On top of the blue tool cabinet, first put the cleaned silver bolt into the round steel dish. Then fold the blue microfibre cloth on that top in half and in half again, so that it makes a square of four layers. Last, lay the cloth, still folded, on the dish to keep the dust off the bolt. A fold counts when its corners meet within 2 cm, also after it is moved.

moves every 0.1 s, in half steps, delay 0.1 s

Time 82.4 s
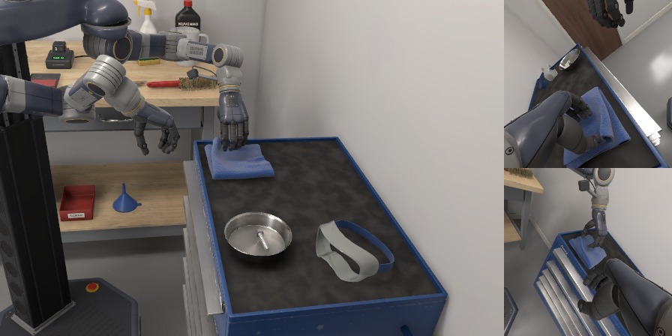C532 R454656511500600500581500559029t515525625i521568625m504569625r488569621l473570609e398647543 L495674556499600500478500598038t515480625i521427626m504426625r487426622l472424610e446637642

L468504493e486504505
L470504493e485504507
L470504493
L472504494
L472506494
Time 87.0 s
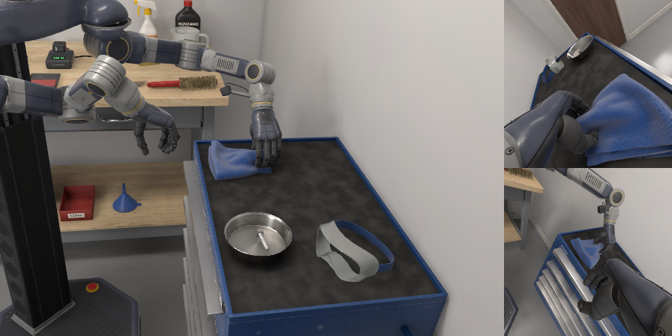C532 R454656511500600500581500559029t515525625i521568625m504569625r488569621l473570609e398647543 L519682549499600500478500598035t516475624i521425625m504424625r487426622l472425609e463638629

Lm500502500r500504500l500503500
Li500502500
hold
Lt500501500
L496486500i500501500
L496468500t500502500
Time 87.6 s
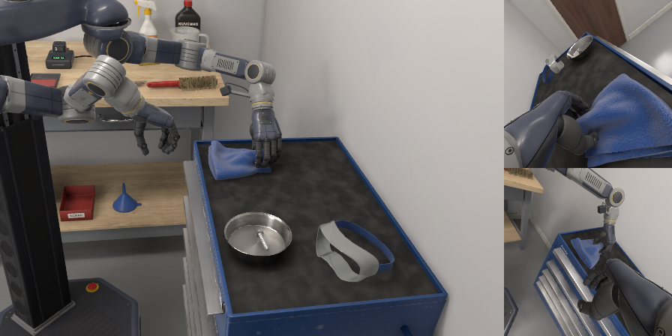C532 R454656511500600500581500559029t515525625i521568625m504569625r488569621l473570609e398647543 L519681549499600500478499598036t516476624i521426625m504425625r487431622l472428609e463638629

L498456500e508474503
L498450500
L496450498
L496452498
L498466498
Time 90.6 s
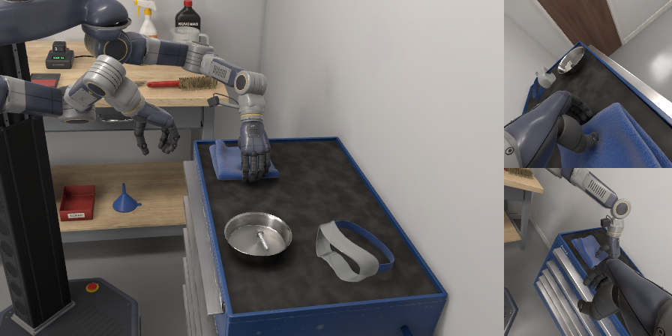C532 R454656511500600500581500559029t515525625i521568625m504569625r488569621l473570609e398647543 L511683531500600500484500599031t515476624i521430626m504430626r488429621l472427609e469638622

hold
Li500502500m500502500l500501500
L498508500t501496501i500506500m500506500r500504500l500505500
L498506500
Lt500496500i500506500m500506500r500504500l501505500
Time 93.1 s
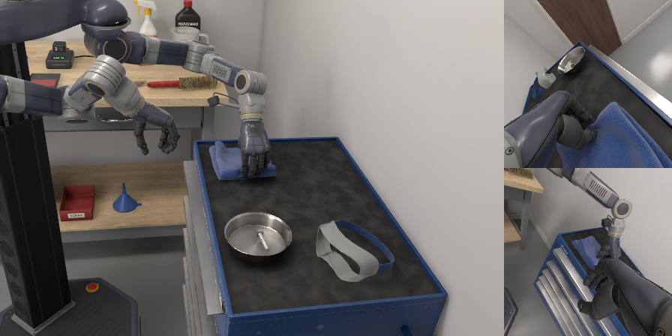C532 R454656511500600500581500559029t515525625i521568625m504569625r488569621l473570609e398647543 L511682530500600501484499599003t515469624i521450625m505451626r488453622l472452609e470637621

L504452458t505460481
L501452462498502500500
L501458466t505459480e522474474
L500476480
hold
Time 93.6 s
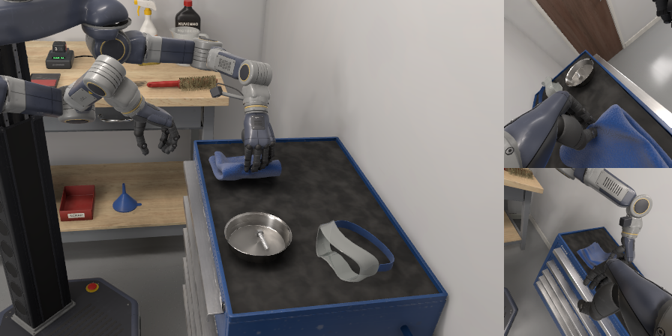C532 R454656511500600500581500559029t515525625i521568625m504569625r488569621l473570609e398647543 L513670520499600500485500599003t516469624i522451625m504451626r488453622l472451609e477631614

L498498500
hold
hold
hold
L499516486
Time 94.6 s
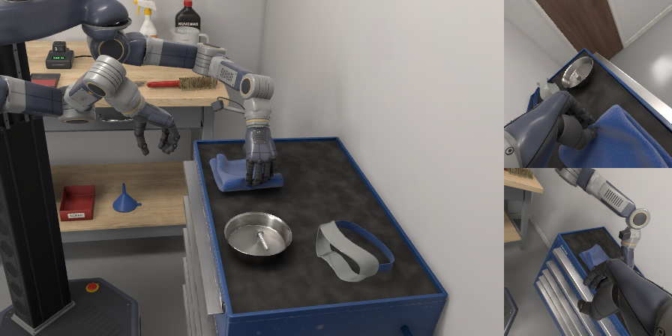C532 R454656511500600500581500559029t515525625i521568625m504569625r488569621l473570609e398647543 L514678513499600500485500599003t516469624i522451625m504451626r488453622l472451609e479634609

L499516492
hold
hold
hold
Lt504461482i497521489m501512493r500499500l500498500
Lt502476491i499504498m500500497r499491501l498492501
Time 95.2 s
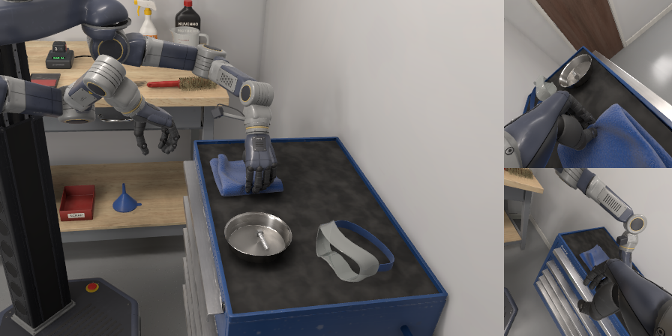C532 R454656511500600500581500559029t515525625i521568625m504569625r488569621l473570609e398647543 L514681512499600500485500599003t516469624i522450625m504451626r488453622l472451609e479635607

Lt500500499i500487500m500485500r499482501l498482501
Lt500513500i499483499m501478499r500480501l500477500
Lt499517501i499480498m501481499r501481500
Lt499517501m501488499r501489499
Lt499511500i500494500m500496500r500495499l501496499
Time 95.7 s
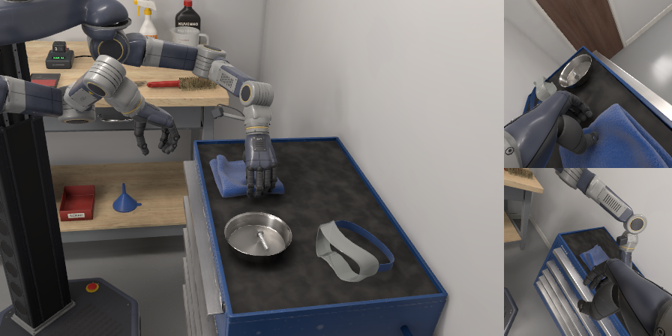C532 R454656511500600500581500559029t515525625i521568625m504569625r488569621l473570609e398647543 L514682512499600500485500599038t515480624i521427625m504427625r488427622l471426610e479635607

Lt500507500
L496494500l501498500
L496480502
L496466502t501500500
L498460504t500497500
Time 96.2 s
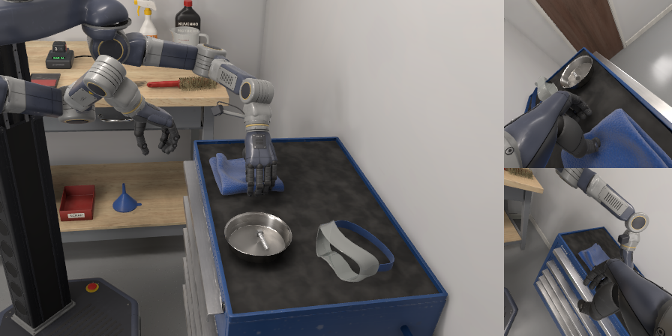C532 R454656511500600500581500559029t515525625i521568625m504569625r488569621l473570609e398647543 L514679512499600500485500599045t515486624i521426625m504426625r487426622l473423609e479635607

L496468502t500495500
L496482500t500495500
hold
hold
hold
L502500528500498500500t500494500i500506500m500505500r500505500l500506500e490498521
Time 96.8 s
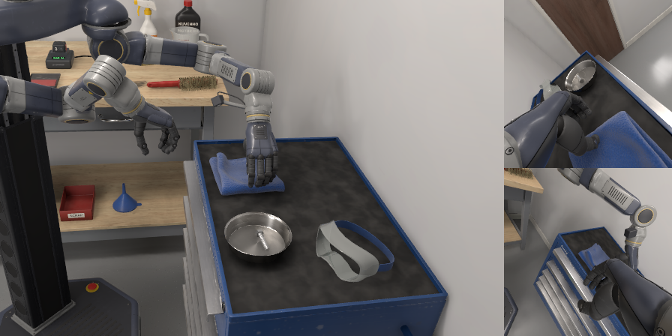C532 R454656511500600500581500559029t515525625i521568625m504569625r488569621l473570609e398647543 L514674512499600500485500599040t515481624i521426625m504426625r487426622l473423609e479632608

L505500557500494500500t500491500i500509500l500509500e478500542
L506500573500492500500t500497500i500504500m500505500r500505500l500504500e469506552
L505502577500494500500t500497500i500504500m500505500r500505500l500504500e468510547
L507502577502494500500t500498500m500504500e466508547
L507504577502494500500e466508541
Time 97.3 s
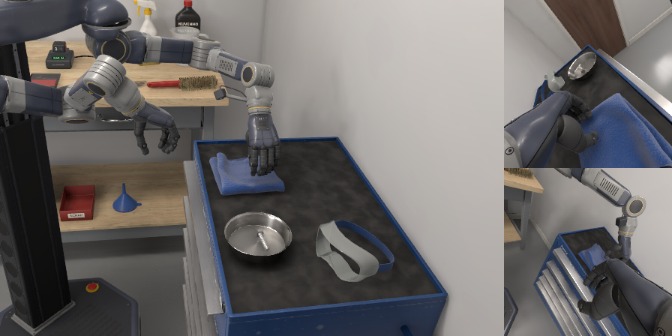C532 R454656511500600500581500559029t515525625i521568625m504569625r488569621l473570609e398647543 L516674527499600499480501598027t515474624i521433625m504432625r487432622l472431609e473633618

L504516571502494500500t500497500i500502500e465514537
L503530560t501488497i500507498m500504499e467520529
L499540536500498500500t500498500i500501500m500501500e477522516
L497540514t499502501i500498501
L498524502
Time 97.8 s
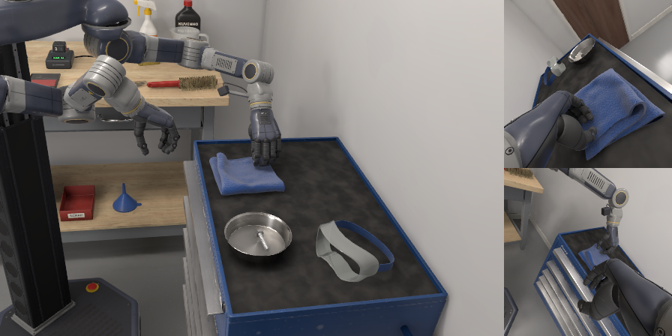C532 R454656511500600500581500559029t515525625i521568625m504569625r488569621l473570609e398647543 L518680544499600500476500597013t516466623i521439624m504437625r487435622l472433609e464637628

Lt499506502i500496501m500498501
Lt499507501
Li501495501
L498510502t499508501i501494501m500497501
Lt499501502i500501501m500503501r500505500l500506500
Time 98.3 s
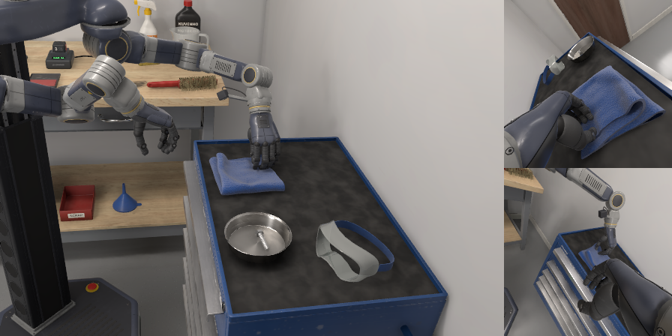C532 R454656511500600500581500559029t515525625i521568625m504569625r488569621l473570609e398647543 L518682544500600499476501597014t516467623i521438625m504437625r487435622l472433609e464638628

L498508502i500502501
L498506502t499499501i500503501m500504501r500505500l500506500
Lt499496500i500504500m500505500r500505500l500506500
Lt499495500i500505500m500505500r500505500l500506500
Li500506500m500505500r500506500l500506500
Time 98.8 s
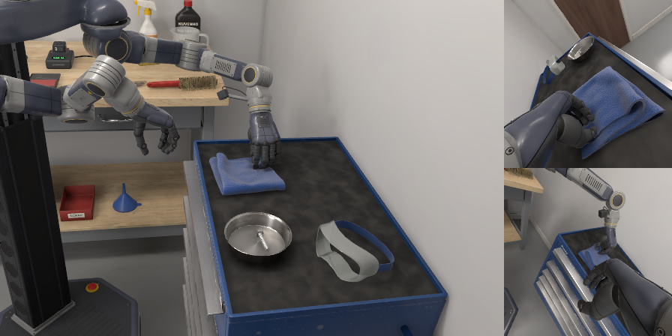C532 R454656511500600500581500559029t515525625i521568625m504569625r488569621l473570609e398647543 L518682544500600499476501597010t516466625i521441626m504441625r487441622l472441610e464638628

Lt499494500i500506500m500505500r500506500l500506500
Lt499493499i500507499m500506499r500506500l500506500
Lt499498499i500508498m500506499r500506499
Li500508498m500506500r500505499
L496498502502500500500i500503499m500505500
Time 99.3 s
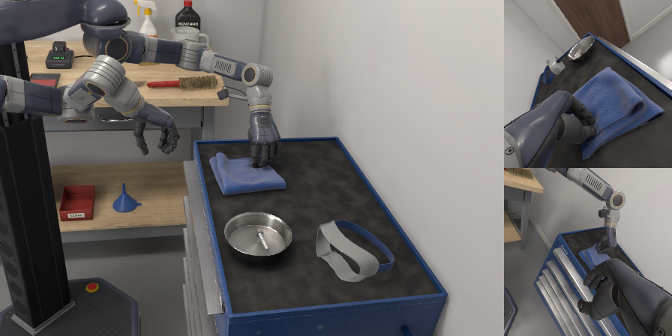C532 R454656511500600500581500559029t515525625i521568625m504569625r488569621l473570609e398647543 L518682544500600499476501597002t515464626i521447626m504447625r487450622l472450610e464638628

L496482504t501486496i499506497m501502498
L498482504t503471489i498513494m501505496
Lt505459479i498519490m501509494
L496494500t506460478i498518490
hold
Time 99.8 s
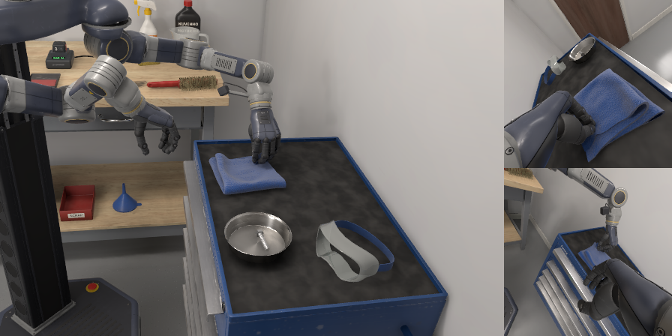C532 R454656511500600500581500559029t515525625i521568625m504569625r488569621l473570609e398647543 L518680545499600500475500597000t514460624i520453624m504448625r487453621l472451610e464637628

Lt506464479m501512494
Lt507470481
Lt507471482
hold
Lt506475485i497517491m500507496r500498501l500499500
Lt504494495i499502498m500495499r500490501l498492501
Lt502520503i500483501m500483501r499480502l498480501
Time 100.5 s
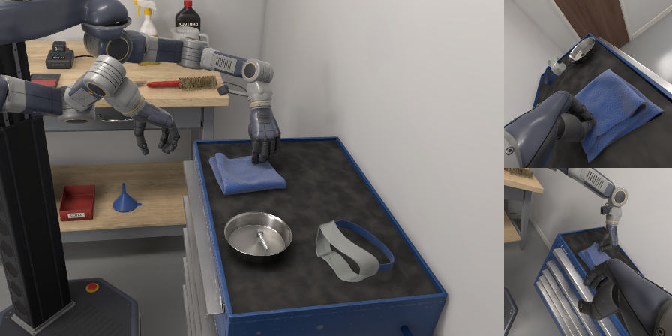C532 R454656511500600500581500559029t515525625i521568625m504569625r488569621l473570609e398647543 L518679545499600500476500597000t513451621i522451625m504450625r487452621l472450610e464637628

Lt502532504i500477500m500480501r500479500l500477500
Li500482501m500486501r501481499l502483499
Lt500515500i499487499m500489500l501491499
Ll501494499
Li499497500r500498500
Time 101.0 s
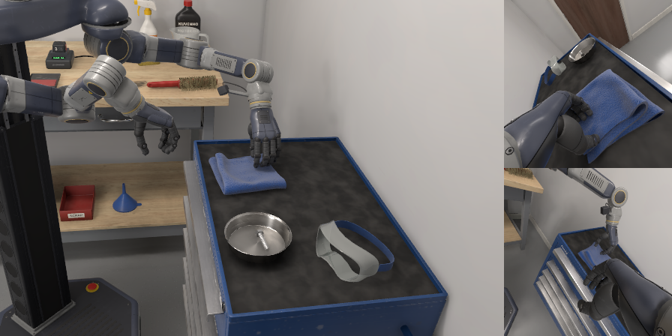C532 R454656511500600500581500559029t515525625i521568625m504569625r488569621l473570609e398647543 L518679545499600500476500597038t515481625i522427626m504428625r488425622l472425610e464637628

Lt500501500
hold
L497488494
L497464486
L495454469500498500500
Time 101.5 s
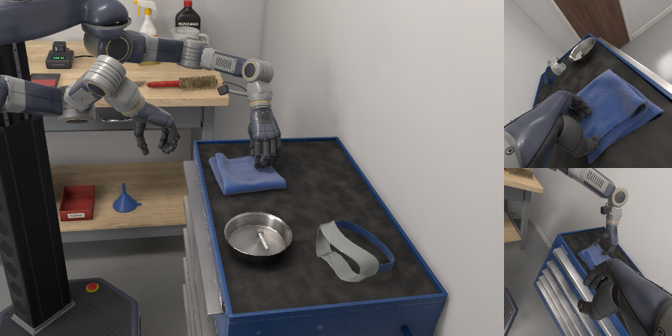C532 R454656511500600500581500559029t515525625i521568625m504569625r488569621l473570609e398647543 L518678544499600500476500597044t515483624i521424626m504424625r488423622l472421609e464636628

L491470443e530474477
L489488425500498500500
L489498419500496500500
L489502423
L488502429500498500500
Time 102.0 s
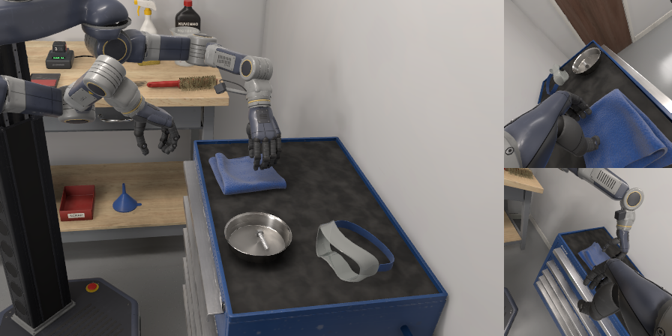C532 R454656511500600500581500559029t515525625i521568625m504569625r488569621l473570609e398647543 L517672529499600500473499596044t515483624i521424626m504424625r488423622l472421609e473631620

L491500447500498498500e523490466
L494498475
hold
L496498500
hold
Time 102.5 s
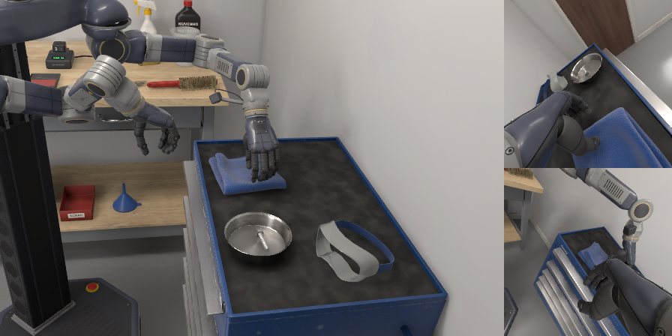C532 R454656511500600500581500559029t515525625i521568625m504569625r488569621l473570609e398647543 L515673518500600501472499596044t515483624i521424626m504424625r488423622l472421609e477629613

L498512500506500503500
L500540498516498505500
L500556496520498506500
L500552498514498503500
L498534500e503506492
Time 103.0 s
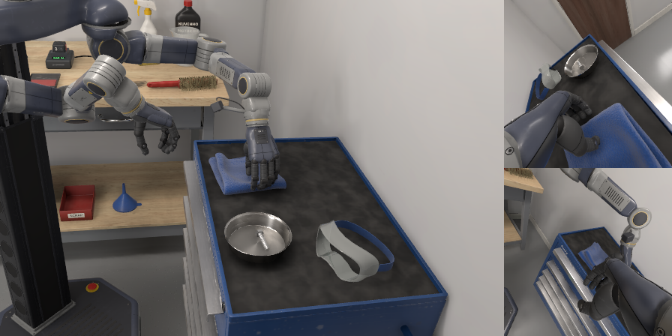C532 R454656511500600500581500559029t515525625i521568625m504569625r488569621l473570609e398647543 L515680518496599510472490595044t515483624i521424626m504424625r488423622l472421609e479630608

L496516502
Li500499500
hold
hold
L496508504t500495500i501505500m500505500r500505500l500505500
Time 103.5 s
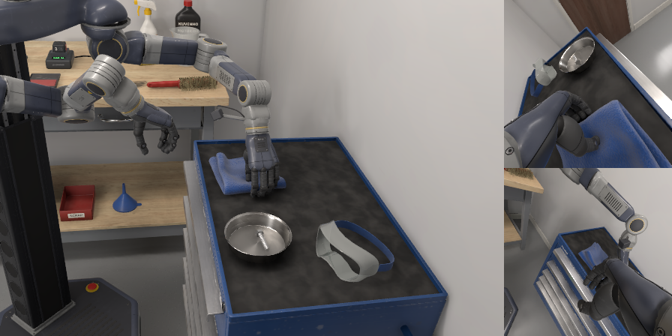C532 R453656511500600500581500559029t515525625i521568625m504569625r488569621l473570609e398647543 L515684518496599512471488595044t515483624i521424625m504424625r488423622l472421609e480630607

L495508506t500495500
L495508508i500505500m500505500r500505500l500505500
L495508508t500496500i500506500m500505500r500505500l500505500
L495506508i500505500m500505500r500505500l500505500
L495506508t500497501i500506500m500505500r500505500l500505500
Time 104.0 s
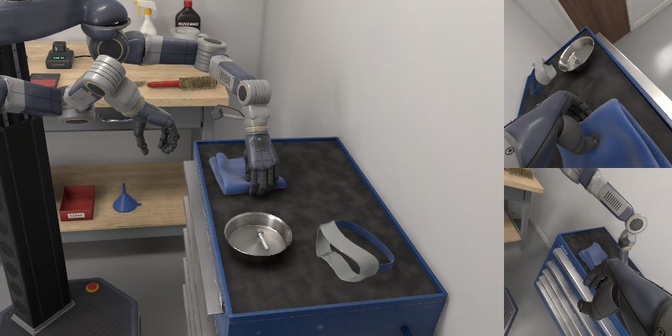C532 R454656511500600500581500559029t515525625i521568625m504569625r488569621l473570609e398647543 L515684519496599512471487595034t515479624i521430626m504430625r488430622l472428609e480630608

L495506508i500506500m500505500r500505500l500505500
L493506509t500497501i500506500m500505500r500505500l501505500
L493506509t500496500i500506500m500505500r500505500l501505500
L495506510t500496500i500507500m500505500r500505500l500505500
L495506510t500496500i500507499m500506500r500505500l500505500
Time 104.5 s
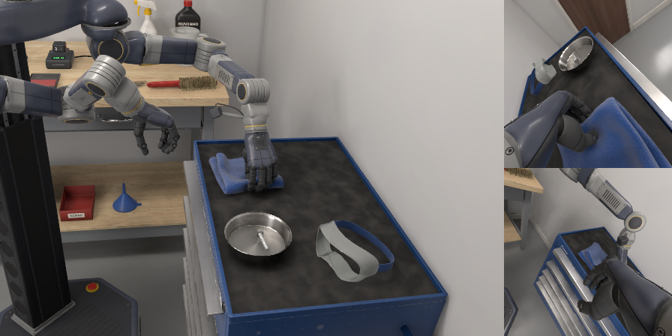C532 R454656511500600500581500559029t515525625i521568625m504569625r488569621l473570609e398647543 L515683520496599512471487595020t515473624i521438626m504438625r488438622l473436609e479630610

L495506508t500497500i500508499m500506499r500505500l500505500
L493506507t500496500i500508499m500506499r500506500l500505500
L493506509t499500500i499506499m500506499r500506500l500505500
Li499502499m501506500r500506500l500505500
Lt500499500m501506500r500506499l500505500
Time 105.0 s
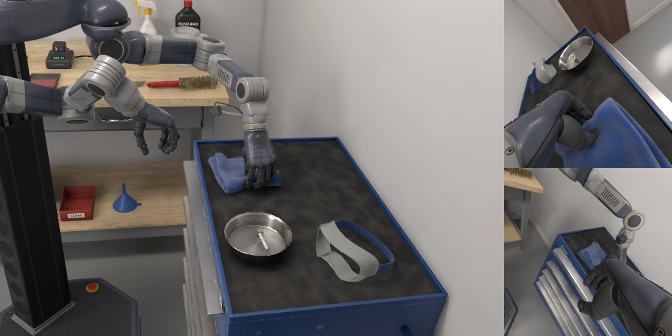C532 R454656511500600500581500559029t515525625i521568625m504569625r488569621l473570609e398647543 L514683522496599512471488595013t515472625i522444627m503444626r488446622l472444609e478630611

Lm500507499r500506499l500505500
Lt500497499i500503499l500504500
Lt501482495i500510496m500506496
Lt503467488i499518493m501509494
Lt505458481i498522490m502512493
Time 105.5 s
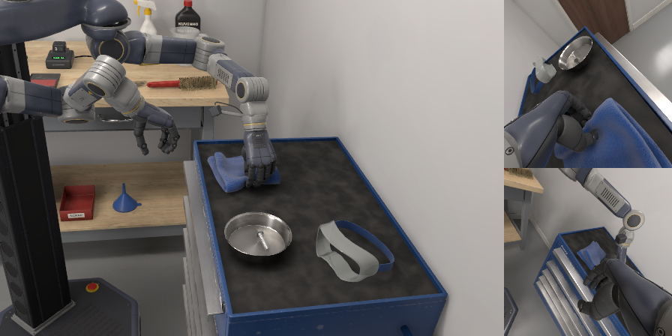C532 R454656511500600500581500559029t515525625i521568625m504569625r488569621l473570609e398647543 L514683522496599512471487595011t515473624i521446625m503448626r487452622l472451609e478631611

hold
L498506500t505460481
Li498521490m499513493
L498504498t504460481m498514493
L501490486i498522489
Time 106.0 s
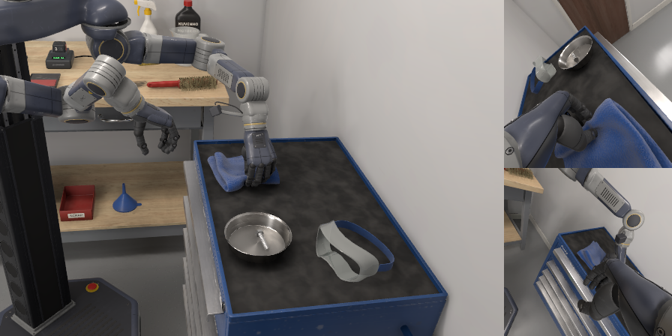C532 R454656511500600500581500559029t515525625i521568625m504569625r488569621l473570609e398647543 L514683522496599512471487595007t516470624i521448625m508448626r487452622l472451609e478631611

L507472470498502500500t505459481
L509458461
L510450459496502500500e519474468
L507450461i498522489
L505454464498502498500
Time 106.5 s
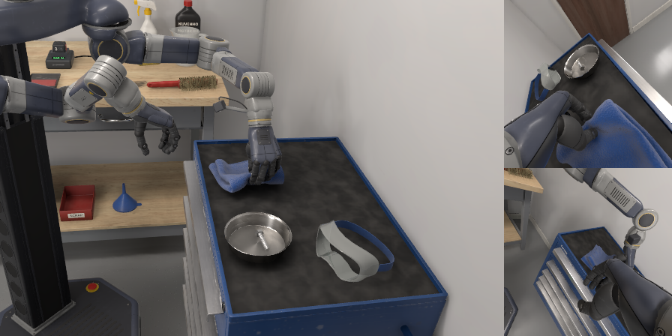C532 R454656511500600500581500559029t515525625i521568625m504569625r488569621l473570609e398647543 L517676515496599511472488595006t516470624i521448625m509448626r487452622l472451609e482627605

L502470478
Li498523489
hold
Lm496515493
Lt504459481
